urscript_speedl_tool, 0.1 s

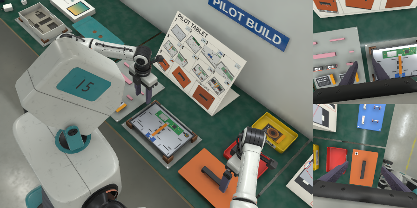R 311 1147 540, 0 100 0, -73 0 -69, 128. L -24 1240 963, 1 100 0, 69 -1 -73, 55. Base. Camera 1313, 2 80 60, 100 -3 0

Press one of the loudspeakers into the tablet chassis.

speedl(in_tool([0.000, 0.000, 0.000, 0.00, 0.00, 0.00]), a=5) # right
rq_move(0) # right
speedl(in_tool([-0.030, -0.251, -0.004, 0.00, 0.00, 0.00]), a=5) # left
rq_move(145) # left
set_base([0.000, 0.000, 0.00])
